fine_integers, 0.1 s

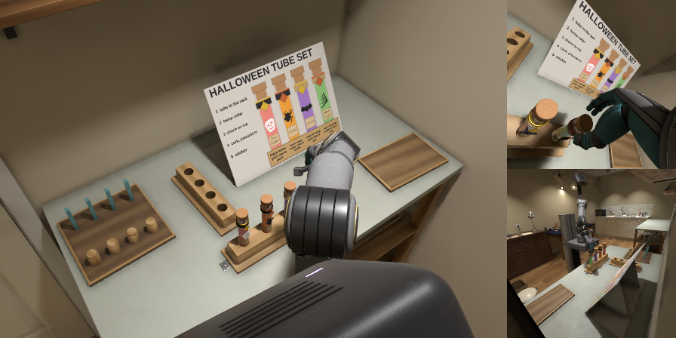R 413 -308 178, 1 0 -100, 87 -49 1, 44, tips 13 11 105, 20 67 106, 5 68 106. Base. Camera -71 211 960, 55 -39 -74, -57 -82 0
41339,-30779,17849,27098,15792,111,4430,1254,1087,10487,1968,6743,10550,533,6810,10572,0,0,0

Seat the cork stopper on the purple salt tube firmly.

41603,-26962,19078,25930,17709,84,4476,1269,1025,10486,1966,6764,10552,529,6816,10568,1,-7,1
